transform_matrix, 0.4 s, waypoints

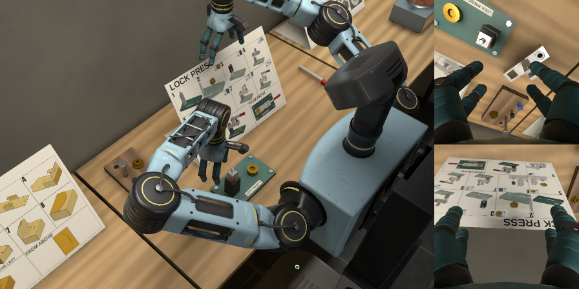R 563 -119 336, 0 0 -100, 0 100 0, 112, tips 19 -66 131, 19 66 131, -19 66 131, -19 -66 131. L 363 128 173, 0 -2 -100, -46 89 -2, 60, tips 19 38 131, 19 -39 131, -19 -37 131, -19 38 131. Base. Camera -129 648 1156, 43 -46 -78, -73 -68 0
right matrix: -1.000 -0.001 -0.001 0.563 -0.001 1.000 -0.002 -0.119 0.001 -0.002 -1.000 0.336; gripper: 0.112; thumb: 0.019 -0.066 0.131; index: 0.019 0.066 0.131; middle: -0.019 0.066 0.131; ring: -0.019 -0.066 0.131
left matrix: -0.888 -0.461 0.002 0.363 -0.460 0.887 -0.018 0.128 0.007 -0.017 -1.000 0.173; gripper: 0.060; thumb: 0.019 0.038 0.131; index: 0.019 -0.039 0.131; middle: -0.019 -0.037 0.131; ring: -0.019 0.038 0.131
base: 0.000 0.000 0.000

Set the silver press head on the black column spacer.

right matrix: -1.000 -0.001 0.000 0.563 -0.001 1.000 -0.003 -0.119 0.000 -0.003 -1.000 0.336
left matrix: -0.398 -0.917 0.010 0.370 -0.918 0.398 -0.009 0.153 0.005 -0.013 -1.000 0.170; middle: -0.019 -0.038 0.131
